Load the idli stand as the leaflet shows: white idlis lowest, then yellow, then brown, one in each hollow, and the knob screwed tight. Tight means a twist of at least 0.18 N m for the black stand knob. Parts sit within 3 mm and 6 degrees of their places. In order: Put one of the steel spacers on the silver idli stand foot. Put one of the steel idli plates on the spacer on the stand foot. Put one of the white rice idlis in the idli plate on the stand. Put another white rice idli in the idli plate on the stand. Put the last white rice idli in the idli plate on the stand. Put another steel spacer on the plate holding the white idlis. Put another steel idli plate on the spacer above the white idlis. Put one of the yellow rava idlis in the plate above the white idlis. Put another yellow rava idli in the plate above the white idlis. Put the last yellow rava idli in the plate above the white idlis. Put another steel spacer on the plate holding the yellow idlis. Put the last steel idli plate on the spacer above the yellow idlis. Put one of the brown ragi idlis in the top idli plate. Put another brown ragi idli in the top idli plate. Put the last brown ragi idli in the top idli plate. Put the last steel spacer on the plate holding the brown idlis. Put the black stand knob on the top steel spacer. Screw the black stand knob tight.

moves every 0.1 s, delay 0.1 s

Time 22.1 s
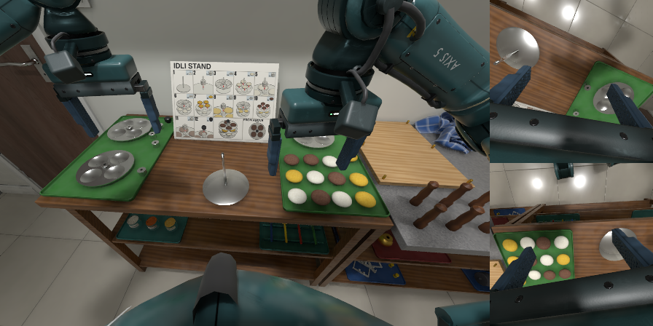C543 R529554305500600501401500490110e596531307 L443550325499600499401499487110e392527281

hold
L500500501
L500501503502500499500
L499503507504501499500
L498504512507501499500
L498504517510502498500
L497504521514503497500
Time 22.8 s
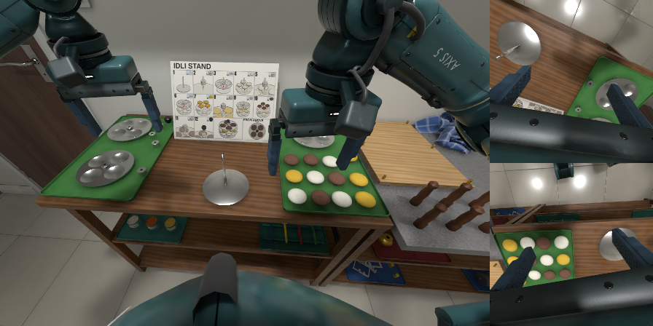C543 R529554305500600501401500490110e596531307 L443552328500600505401501488110e391528281

L495504525517504498500e490504490
L493502529519505499500e488505488
L491498533522506500500e488505487
L489495535526508502500
L487490535528510505500
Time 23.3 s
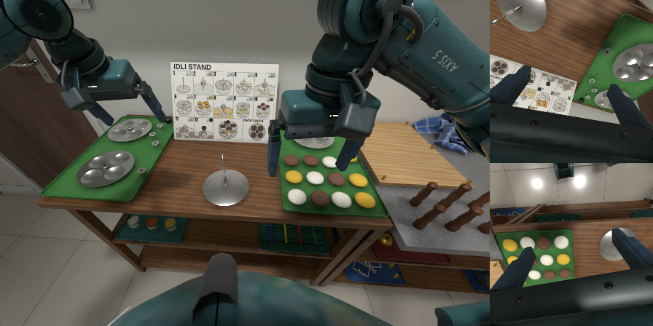C543 R529554305500600501401500490110e596532307 L439553345505591542400505500110e384532274

L487483534530512507500
L487477531532514510500
L487472526534515515500
L489468520535516519500
L493465514534517523500e488504478
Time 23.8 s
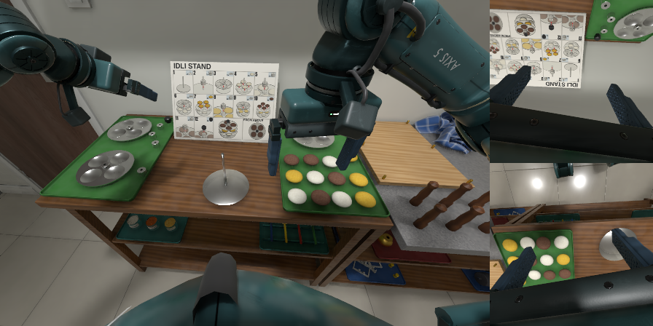C543 R529554305500600501401500490110e596531307 L432540363507553585405477522110e377536263

L496464508534517527500e489503478
L500466502534517531500
L504471497533516536500
L506478493532515540500
L509488491531515544500
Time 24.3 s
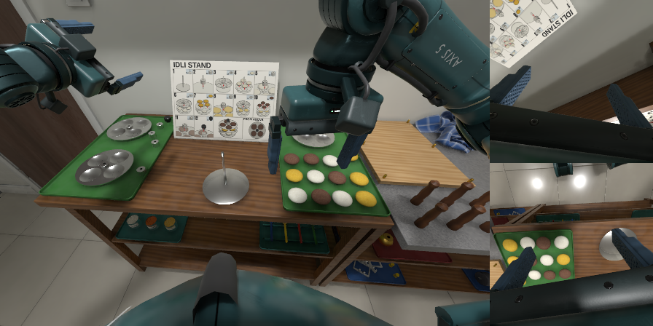C543 R529553305500600501401500490110e596531307 L432521365522501597447416513110e372538252

L510500490530513546500
L511511489528512547500
L510522488525512548500
L508531487523512547500
L506540487520513545500
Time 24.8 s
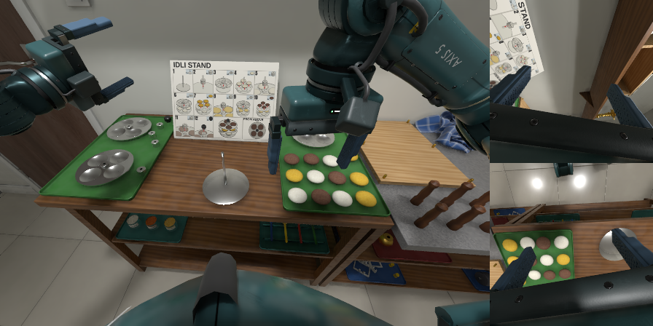C543 R529553305500600501401500490110e596531307 L438525359554488583531411467110e370540246

L503545486517513542500
L499548485514514539500
L496549485512514536500
L493547485509513532500
L491543486507512527500
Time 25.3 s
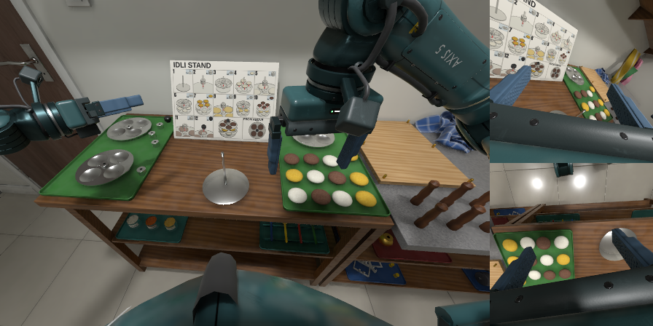C543 R529553305500600501401500490110e596531307 L438552350574516566567466434110e370542242

L489538487505511523500
L490532488503510519500
L491524490502508515500
L494517493501505510500
L497510496500503505500
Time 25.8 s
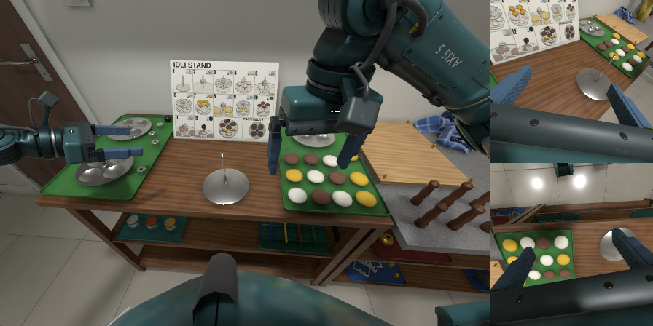C543 R529553305500600501401500490110e596531307 L433570343574539554560496420110e369542241

L498504499500501502500
L500500500
hold
hold
hold
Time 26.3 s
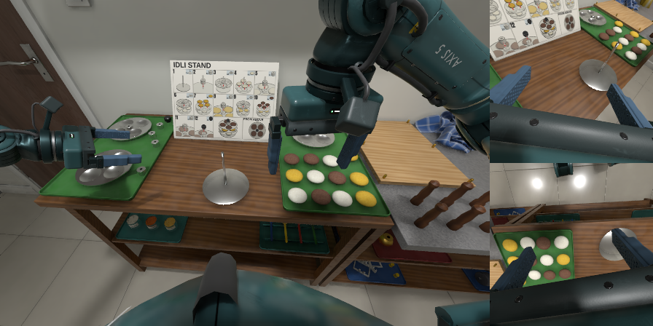C543 R529553305500600501401500490110e596531307 L433571343574542553559498419110e369542241

B503503497
B508510493
B514517488
B518522484
B522526480
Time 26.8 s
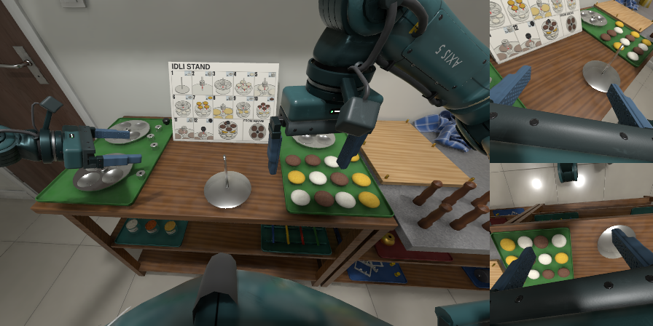C543 R529553305500600501401500490110e596531307 L433571343574542553559498419110e369542241

B526530477
B528532476
B528533476
B527532476
B525530477
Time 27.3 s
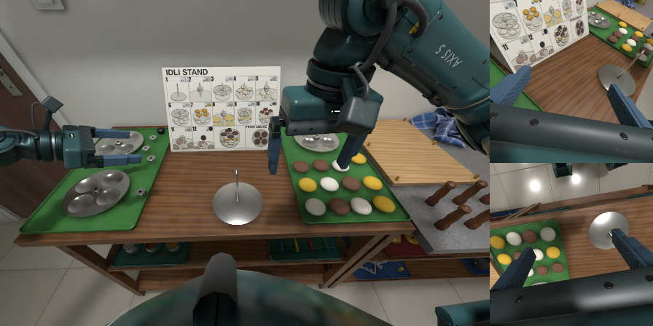C543 R529553305500600501401500490110e597531307 L433571343574542553559498419110e371542238

B523526480
B519522483
B514517487
B509510492
B503504497
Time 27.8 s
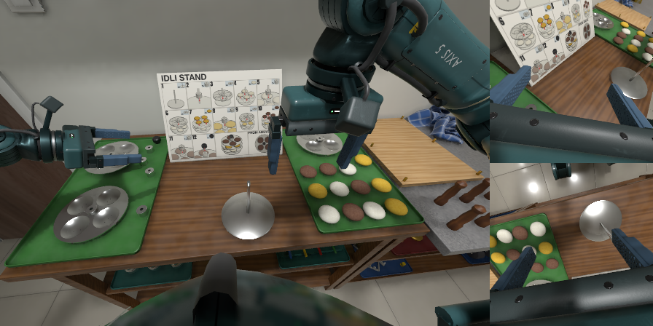C543 R529553305501600501401501490110e596531307 L433571343574542553559498419110e370542241

hold
hold
hold
hold
hold
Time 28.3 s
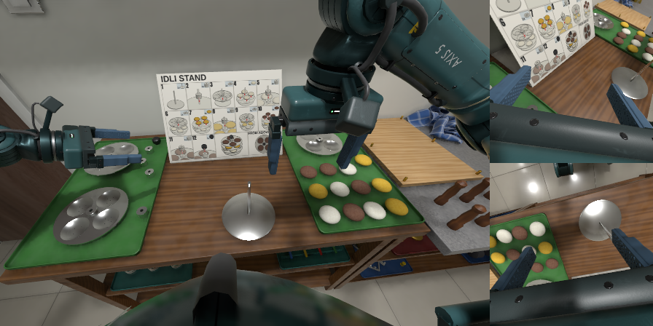C543 R529553305500600501401500490110e596531307 L433571343574542553559498419110e369542241

hold
R500500500500523500460e510478492 L500509494499503502460
R500500500500546500460e518456483 L501518487497506505460
R501499500500554500460e515456481 L502526480496508507460
R500500500500554500460 L502532476495510509460
R500500500500554500460e504485493 L502536474494511510460
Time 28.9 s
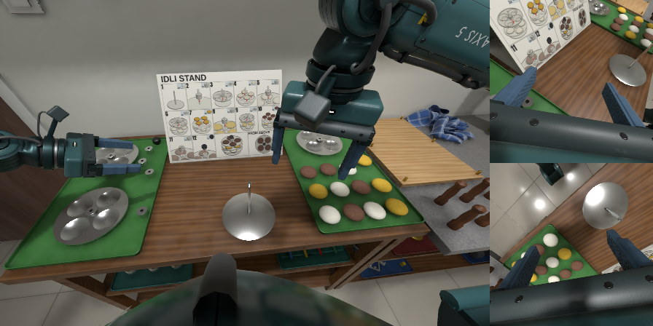C543 R529553304501600500415501553088e601515301 L433580336575550544551499414086e369543240

R501501502500552501460 L501537473495512510460
R504505509499535502465 L501534473496512510467
R509510519498518503500 L501532474496510510500
R513515528498513505500 L500526480496508509500
R516518534499514507500 L500518486497507506500
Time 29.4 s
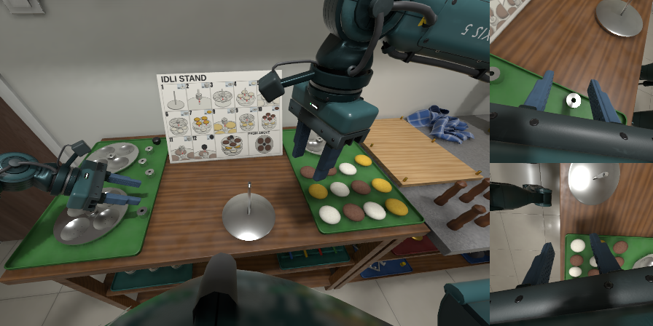C543 R531555308499600498465501594047e605515298 L434598323571565525534499406046e369544239

R518520537499515508500 L500509493499504503500
R519520538499516508500 L500503498
R519520538499516507500
R520520539500516507500
R520520541501516508500
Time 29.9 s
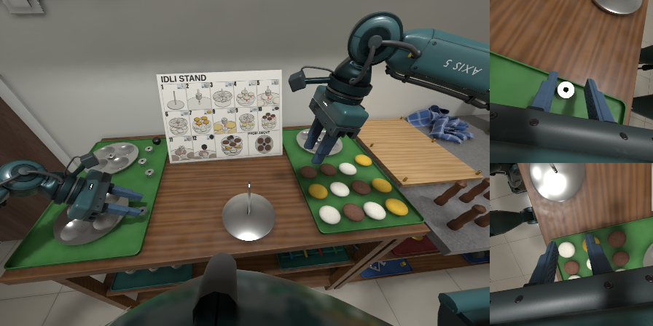C543 R541567330482598498497501600039e615527292 L434603319569570519528499404040e369544239

R520519542501516508500
R520519541502516507500
R519518540502515507500
R518518540503515508500
R517519541503516508500
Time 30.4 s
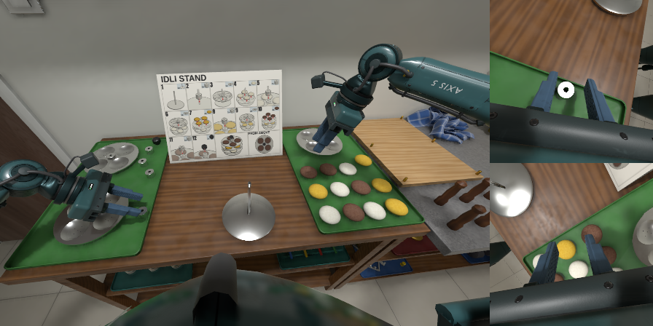C543 R552578353469595507527502596039e616534291 L434603319569570519528499404040e369544239

R518519542504517507500
R518518542504516507500
R519519541504516507500
R519520541505516507500
R519519542506516506500
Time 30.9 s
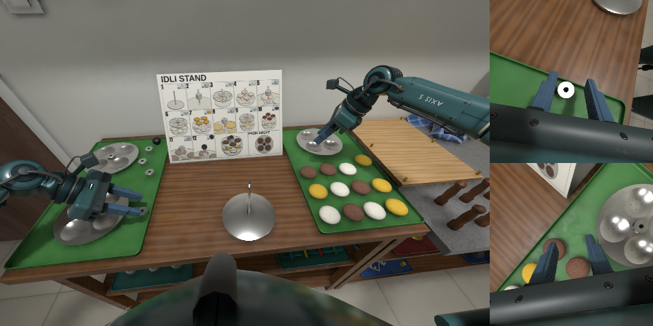C543 R563589376461589524555502584039e613540294 L434603319569570519528499404040e369544239

R521518543506516506500e487508512
R521517543506516506500
R519516540506515505500
R515514532505512504500
R511510525504510503500
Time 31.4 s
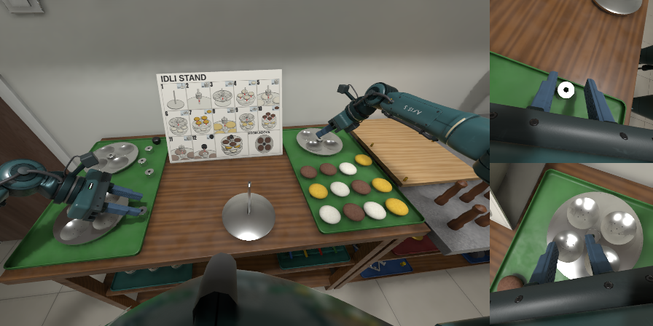C543 R573598397461582542575501566039e606545300 L434603319569570519528499404040e369544239

R505504514
R500501505
R499500501501500500500
hold
hold
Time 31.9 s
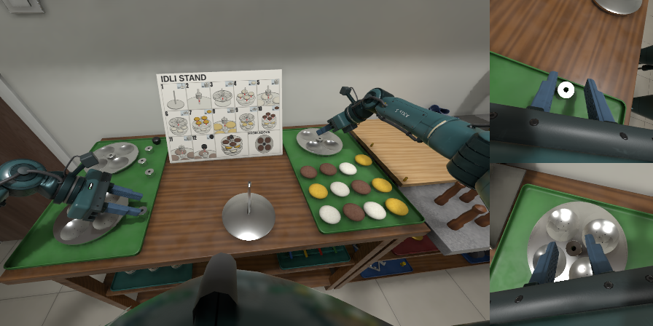C543 R576601403463579548580501559039e602547302 L434603319569570519528499404040e369544239

L499509502
L499518503
L499519502
L499516501500500501500
R500499500 L500511500
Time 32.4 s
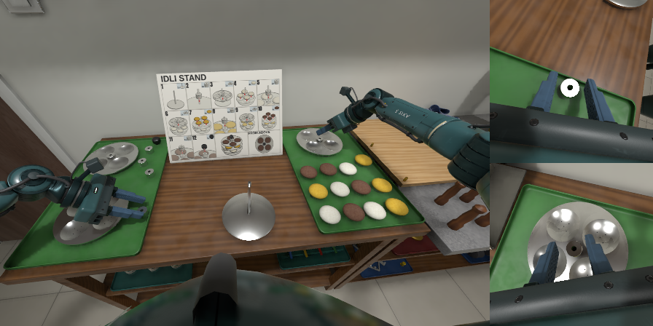C543 R576601403463579548580501559039e602547302 L433610320569570519528498404040e370547241

L500506500
hold
hold
L500500500500500500479
hold
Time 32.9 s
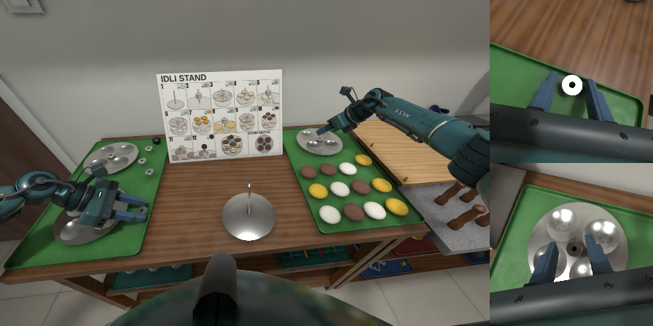C543 R576601403463579548580501559039e602547302 L433612320568570519528499404040e370547242

hold
hold
hold
hold
L500499500500500500491
L499492500
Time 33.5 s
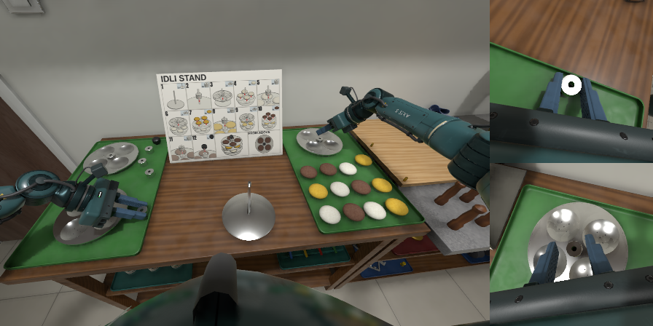C543 R576601403463579548580501559039e602547302 L433612320568570519528499404026e370547242

L499483500
L500473500
L500467501
L499478501
L500493500
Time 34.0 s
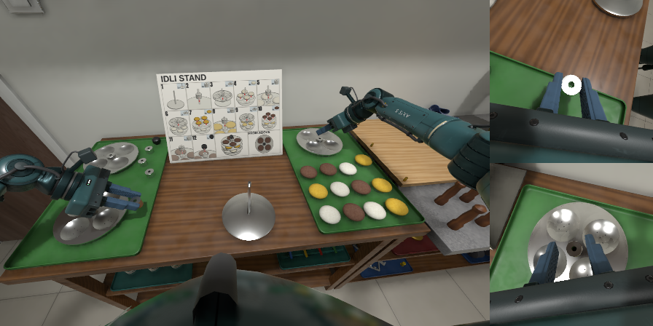C543 R576601404463579548580501559039e602547302 L433599320568571519528499404026e369544239

hold
hold
R499509501 L513496499
R497517502 L527491499
R498519502 L539486499e503498514
R500516502 L546483498e504498518
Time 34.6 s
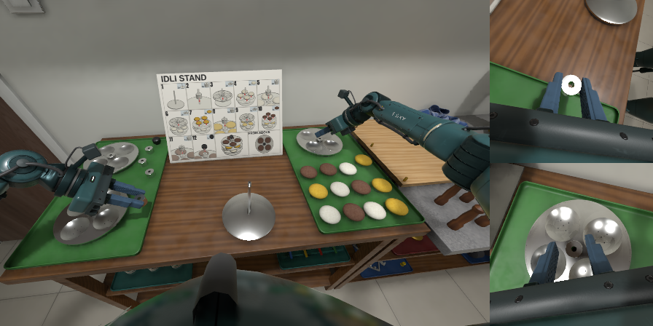C543 R575606404463579548580501560039e599550303 L441597320568571519528499404026e370544243

R499511501 L550482497e506498523
R500506500500501500479 L551482497
R500502500 L551481498
L551481499
L551481499
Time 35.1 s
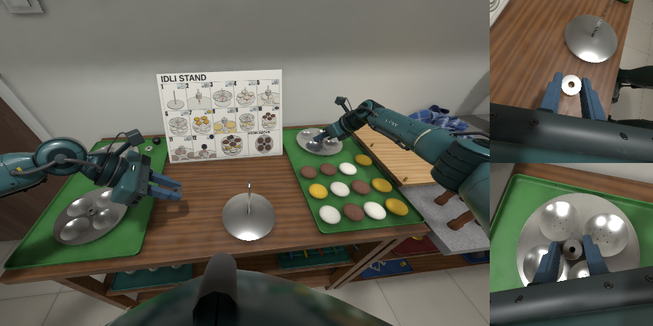C543 R575610404463579549581501559029e598551304 L466588319568571519528499404026e374543255

L550482498
L549482498
L547482498e526489536
R500500500500500500490 L537485498
L525489499
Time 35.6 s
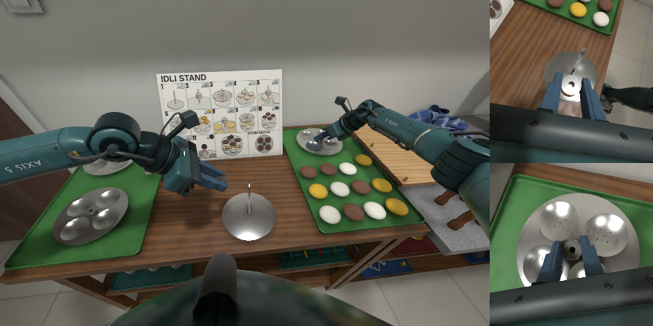C543 R575609404463579549581501559026e598551304 L496576318568571519528499404026e389539279

L513494500
R500499500
R500492500
R500483500
R500472500
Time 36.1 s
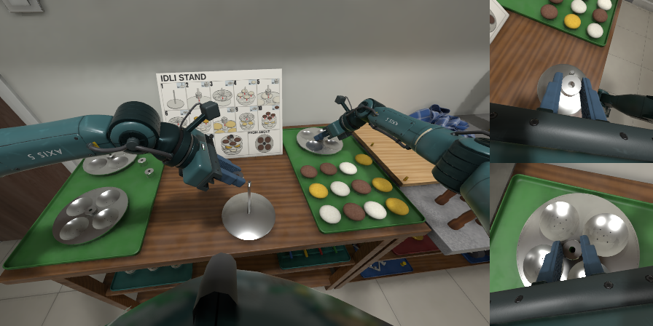C543 R575607404463580548581501559026e599549303 L501574318568570519528499404026e391538281

R500466500
R499477500
hold
R500500500
hold
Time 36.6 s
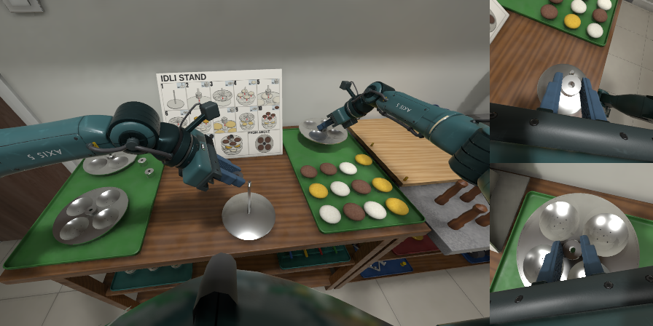C543 R575597404464579548581501559026e601545303 L501574318568570519528499404026e391538281

R500499500
hold
L507500501
L518499504
L520499505
L513500502
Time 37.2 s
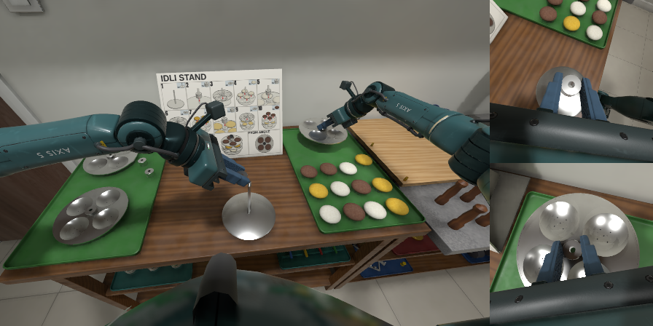C543 R575597404463579549581501559026e601545303 L504574319568570519528499404026e395538284

L505502501
L501503500500500499500
hold
L499501500
hold
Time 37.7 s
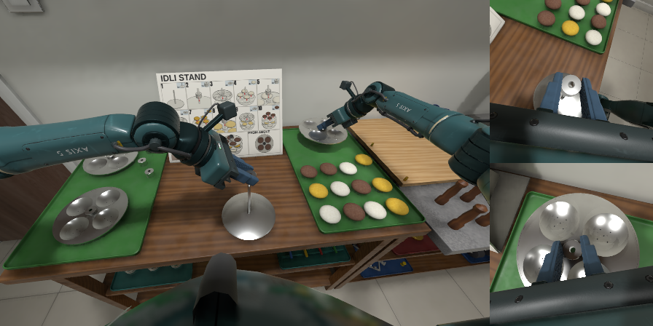C543 R575597404463579549581501559026e601545303 L508575319569570519528498404026e397539286

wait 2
L500501499
L499502499
L499504500
L500506500
hold
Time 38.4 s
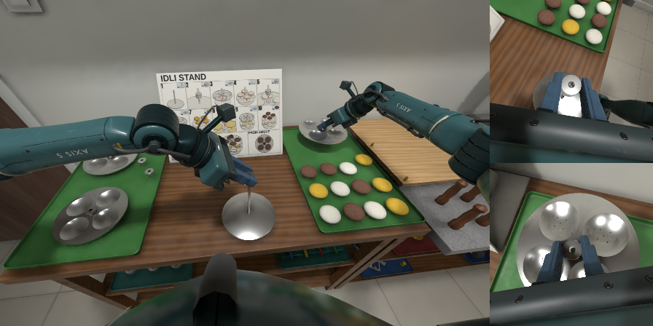C543 R575597404463579549581501559026e601545303 L507576319569570519528498404026e397540286

hold
hold
L500511499
L500523499
L501533499
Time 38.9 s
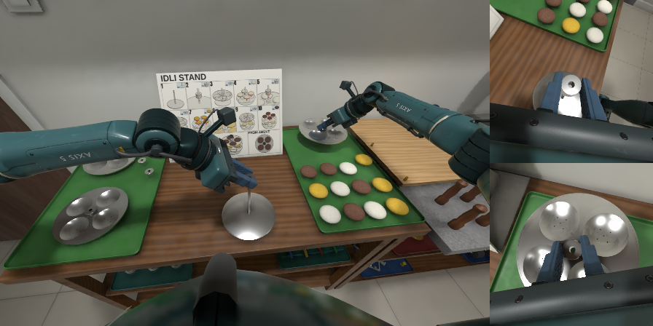C543 R575597404463579549581501559026e601545303 L508580319569570519528499404026e397543286

L501541499
L501544499e504520498
L500544500
L500537500
L500527500
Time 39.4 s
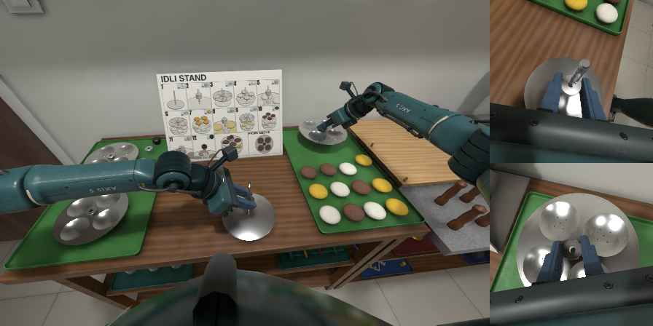C543 R575597404463579549581501559026e601546303 L508603319569570519528498404026e398554284

L500515500
L500507499500500500515
L500502500500500500513
L500501500
hold
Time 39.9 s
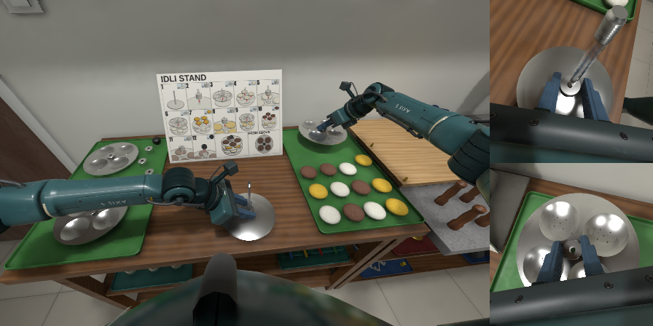C543 R575597404463579549581501559026e601545303 L508609319569570519528499404039e399557284

hold
hold
R496489495 L494490498
R491478489501499499500 L486479497499499500500
R481474478 L478470498
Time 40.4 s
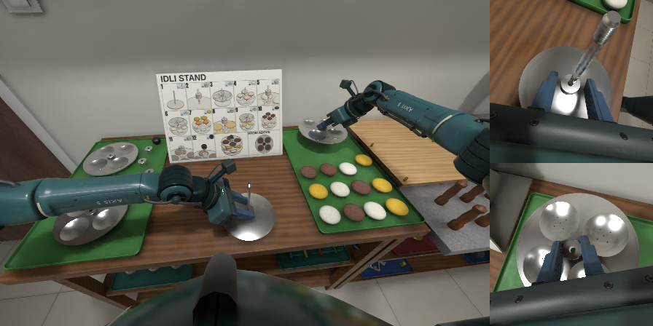C543 R573593402464579549581500559026e605543301 L505605319569570519528498404039e396554282

R472477468500500500500 L471468501500499501500e477475486
R468483463 L463474508500499502500
R467486461 L457484515499498502500
R465488461 L456495521499498501500
R464487461 L456503524500498502500
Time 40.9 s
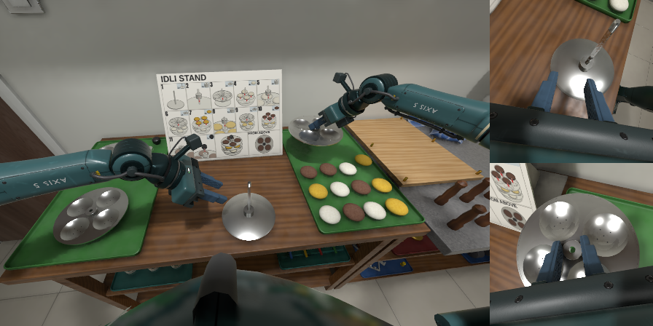C543 R556583382464579549581500559026e616537291 L484593324566572520531498405039e384545272

R464487461 L457508525499497502500
R465487461 L457508526499497502500
R466488461 L457507526500497502500
R466487460e501492499 L456507525500497502500
R467487460e497491503 L457507524499497503500
